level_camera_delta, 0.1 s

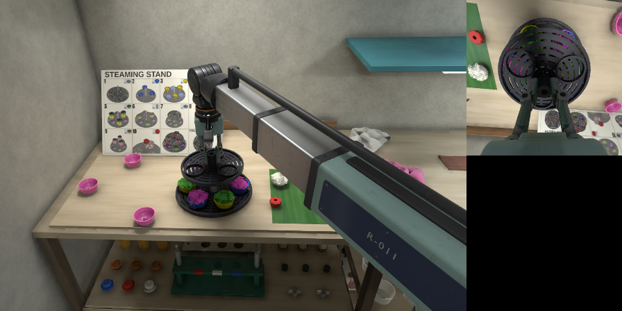R -74 517 786, 1 100 0, -100 1 -9, 23. Base. Camera 1456, -1 55 84, 100 3 0

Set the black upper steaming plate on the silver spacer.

R500516500500500500485 B500500500
